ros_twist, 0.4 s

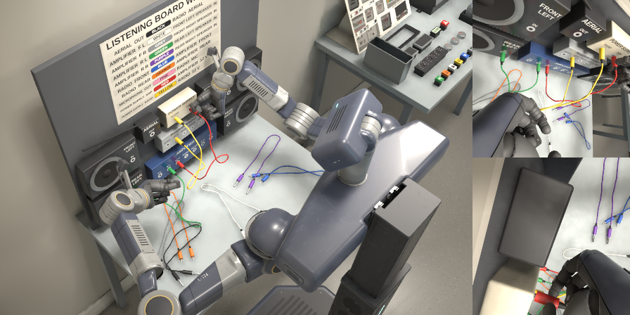R 617 -25 320, 31 81 -50, -12 -48 -87, 1, tips 18 34 107, 19 56 108, 7 46 63, -10 43 56, -22 42 51. L 438 199 348, -35 -91 -22, -72 12 68, 12, tips 18 -28 107, 17 -67 108, 6 -43 74, -10 -40 66, -22 -39 59. Base. Camera -272 718 1571, 42 -45 -79, -71 -70 2

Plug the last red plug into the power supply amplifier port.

right_twist: {linear: {x: 0.023, y: -0.001, z: 0.002}, angular: {x: 0.00, y: 0.00, z: 0.00}}
right_gripper: {position: 0.000}
right_thumb: {thumb_x: 0.002, thumb_y: 0.017, thumb_z: -0.011}
right_index: {index_x: 0.003, index_y: -0.018, index_z: -0.016}
right_middle: {middle_x: 0.000, middle_y: 0.000, middle_z: 0.000}
right_ring: {ring_x: 0.000, ring_y: 0.000, ring_z: 0.000}
right_little: {little_x: 0.000, little_y: 0.000, little_z: 0.000}
left_twist: {linear: {x: 0.000, y: 0.000, z: 0.000}, angular: {x: 0.00, y: 0.00, z: 0.00}}
left_gripper: {position: 0.012}
left_thumb: {thumb_x: 0.000, thumb_y: 0.000, thumb_z: 0.000}
left_index: {index_x: 0.000, index_y: 0.000, index_z: 0.000}
left_middle: {middle_x: 0.000, middle_y: 0.000, middle_z: 0.000}
left_ring: {ring_x: 0.000, ring_y: 0.000, ring_z: 0.000}
left_little: {little_x: 0.000, little_y: 0.000, little_z: 0.000}
cmd_vel: {linear: {x: 0.000, y: 0.000}, angular: {z: 0.000}}
